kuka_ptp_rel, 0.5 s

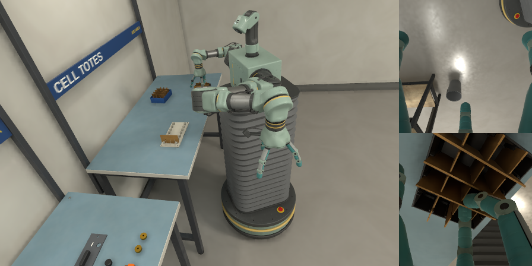R joints 118 119 -117 114 -140 114 -10, 191 -586 67, 1 2 -100, -87 49 0, 51, tips 0 -87 145, 6 2 144, -7 3 144. L joints 106 19 68 110 27 124 93, 195 576 302, 0 0 -100, 0 -100 0, 142, tips 0 82 147, 71 -41 147, -71 -41 147. Torso joints 404. Base. Camera 515 1156 934, -11 -80 -59, -96 24 -14

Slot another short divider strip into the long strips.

R: PTP_REL {A1 -0.05, A2 -0.01, A3 0.02, A4 0.00, A5 0.04, A6 -0.05, A7 0.03}
R: GRIP(57.0)
R: SET_index({index_x 16.6, index_y 3.6, index_z 6.4})
R: SET_middle({middle_x -16.7, middle_y 3.8, middle_z 6.4})
